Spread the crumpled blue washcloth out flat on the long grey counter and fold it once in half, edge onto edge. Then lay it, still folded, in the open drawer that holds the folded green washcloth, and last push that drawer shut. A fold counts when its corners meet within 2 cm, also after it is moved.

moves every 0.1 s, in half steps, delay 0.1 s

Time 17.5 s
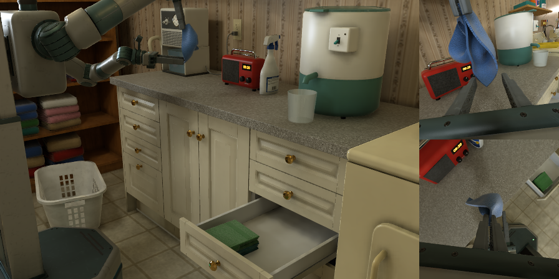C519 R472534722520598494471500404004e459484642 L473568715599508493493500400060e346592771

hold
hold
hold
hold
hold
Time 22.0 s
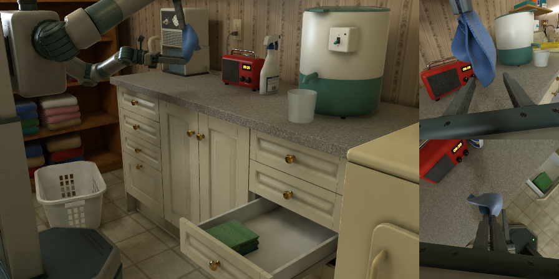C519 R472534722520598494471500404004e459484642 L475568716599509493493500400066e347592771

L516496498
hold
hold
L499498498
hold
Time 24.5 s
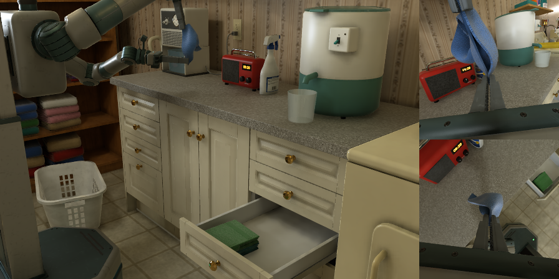C519 R472534722520598494471500404004e459484642 L477568716599509493493500400005e348591770

L497498497502500499490
hold
hold
L499498498500500500500
hold
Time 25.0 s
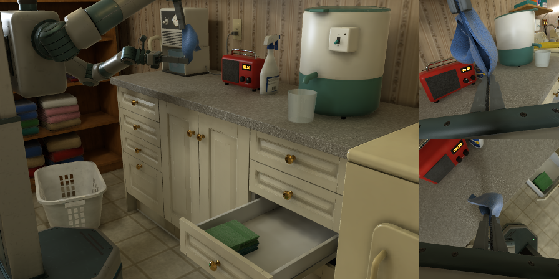C519 R472534722520598494471500404004e459484642 L477568716599509493493500400004e348591770

hold
hold
R499498498500500500540
R499498498500500500540
R499498498500500500540
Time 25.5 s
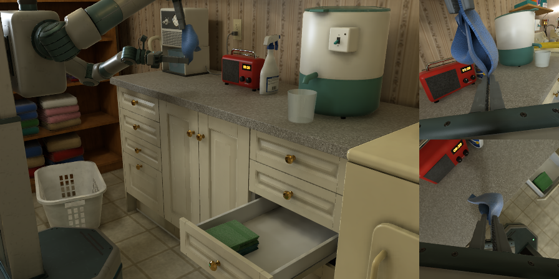C519 R472534722520598494471500404043e459484642 L477568716599509493493500400004e348591770

R497498497500500500527
hold
hold
R500494489503494497500 L495492504500500506500
R509486464512470487500 L484478519505504524500
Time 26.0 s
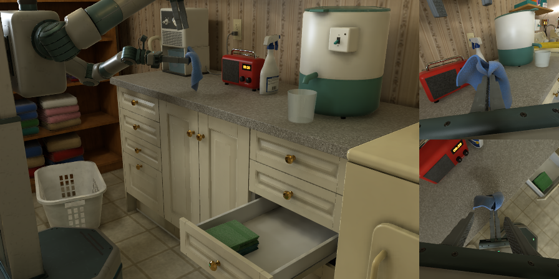C519 R472534721520598494471500404070e459484642 L477568716599509493493500400004e349591771

R518480439521446477500 L474464536509506544500
R524482421527428470500 L466452550513510559500
R530494419528420467500 L467450557514510566500
R535520432529418465500e558556323 L475450566512510562500
R537546446529416465500e555582327 L484452573510508556500
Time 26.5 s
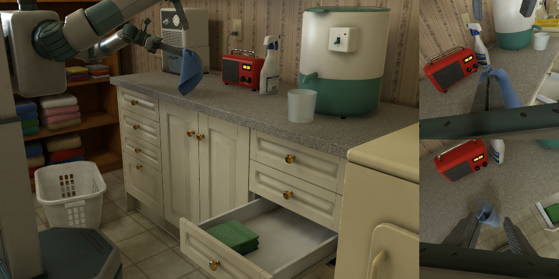C519 R477532709536591523517517403070e470487612 L472560725590543490487504401004e351557785

R539564456529416465500e548602330 L493454578508508553500
R536570460529418465500 L495452579508508551500
R533574459529418465500 L496452577507508549500
R528574463529418465500 L496450575507508549500
R519574473529418465500 L497446568509508550500
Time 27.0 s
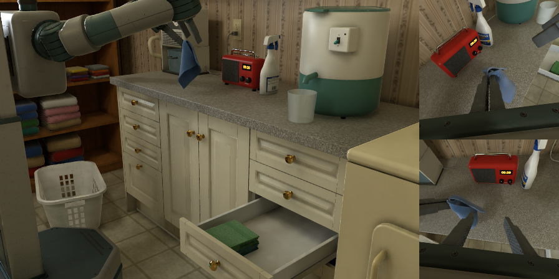C519 R485546701532574560571523433070e477509578 L472551742569571489481504402004e354531786

R509574490529418465500 L498442559510508552500
R494572511529420465500e489592420 L497438540512508556500
R481568529528422467500 L494438524512508556500
R473562539527428470500 L494440511510508552500
R468556543525434471500 L493444505511506548500
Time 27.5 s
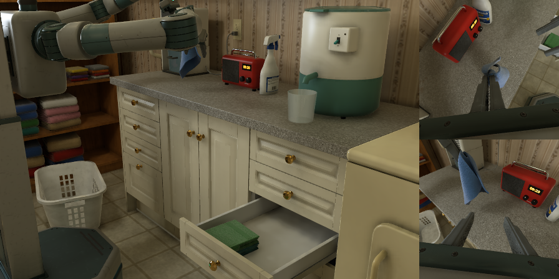C519 R484561702506556583598512485070e476527562 L472540750538592491474502404004e369510771

R471548540522444474500e509576518 L494450500508506540500
R480532530517464483500e508560520 L493464499507504527500
R487514516e504540511
R492502507505492496500
L494496502
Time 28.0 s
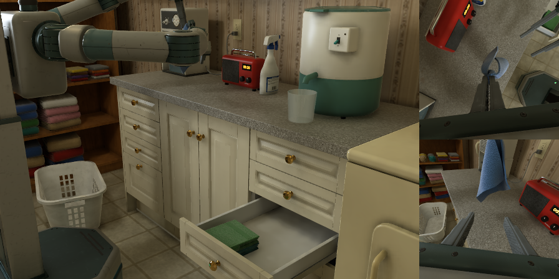C519 R481568707491547588600501510070e477537564 L472534750520598494471500404004e379501757

hold
hold
hold
hold
hold
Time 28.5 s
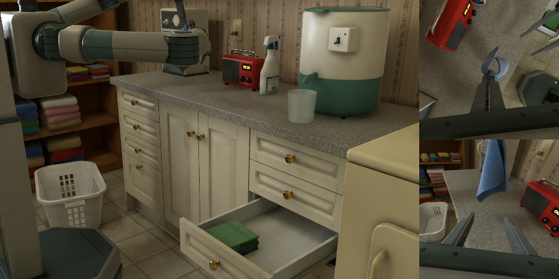C519 R481568708490547588599501511070e477537564 L472534750520598494471500404004e380501756

hold
hold
hold
hold
hold
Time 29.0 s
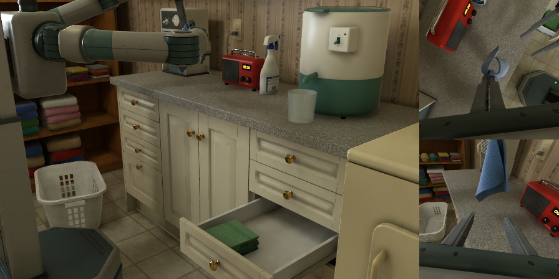C519 R481568708490547588599501511070e477537564 L472534750520598494471500404004e380501756

hold
hold
hold
hold
hold
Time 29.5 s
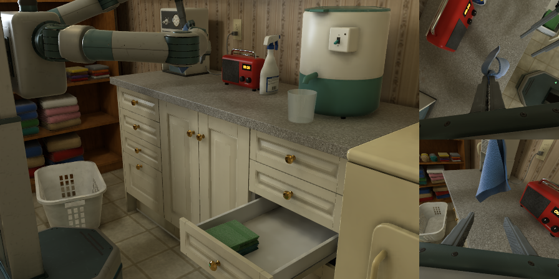C519 R481568708490547588599501511070e477537564 L472534750520598494471500404004e380501756

hold
hold
hold
hold
hold
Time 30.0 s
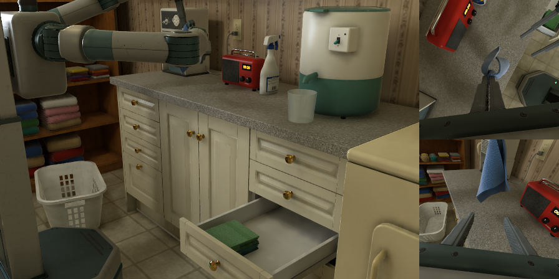C519 R481568708490547588599501511070e477537564 L472534750520598494471500404004e380501756

hold
hold
hold
R513476527499490498470
R530454553499480498500
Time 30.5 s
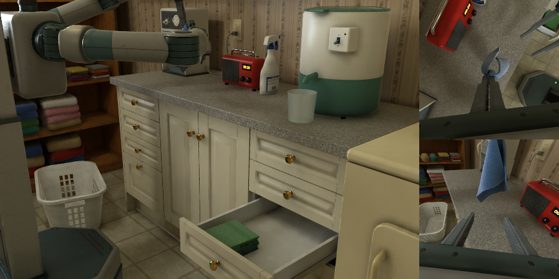C519 R481567708490547588599500512050e477537565 L472533750520598494471500404004e380501756

R546434576499470498500
R547430585500468500500
R536442585500470500500
R520462582502476499500
R502488575
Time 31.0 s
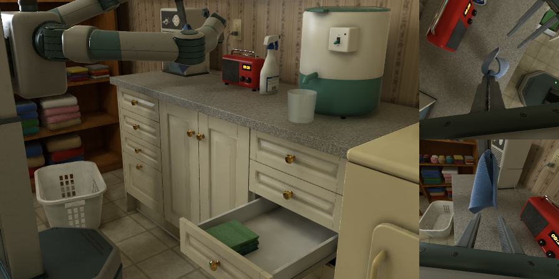C519 R490556724472547583595500531040e482539588 L472534750520598494471500404004e380501756

R488508567e505506576
R482522561 Le505498496
R479526556
R484520541
hold
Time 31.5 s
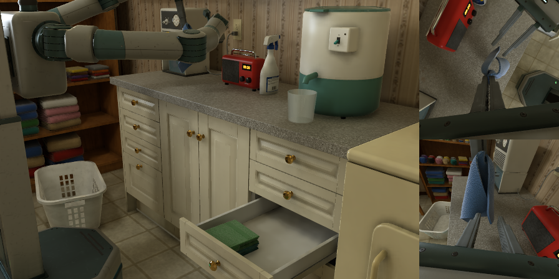C519 R488560736470547583594500534040e482539599 L472533750520598494471500404004e379500757

hold
R496498501500500500500
hold
hold
hold
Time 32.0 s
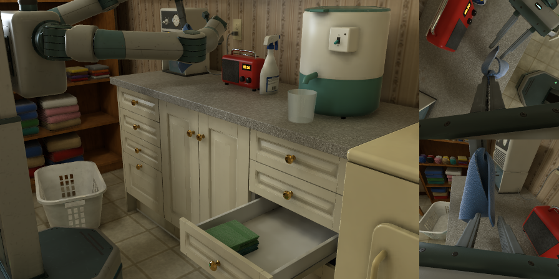C519 R487560737470547583594500534040e482540600 L472533750520598494471500404004e379500757

hold
hold
hold
hold
hold
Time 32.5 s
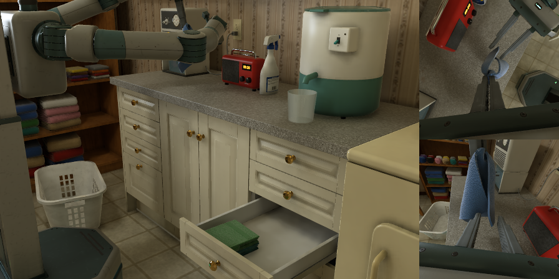C519 R487560737470547583594500534040e482540600 L472534750520598494471500404004e379500757

hold
hold
hold
hold
hold
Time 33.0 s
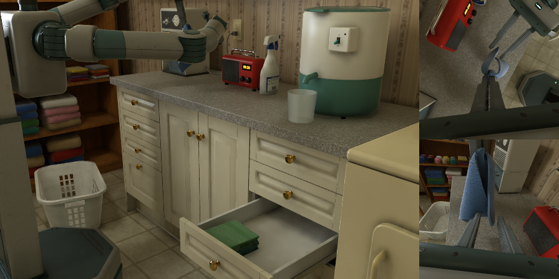C519 R487560737470547583594500534040e482540600 L472534750520598494471500404004e379500757

R496498501500500500460
hold
hold
hold
hold
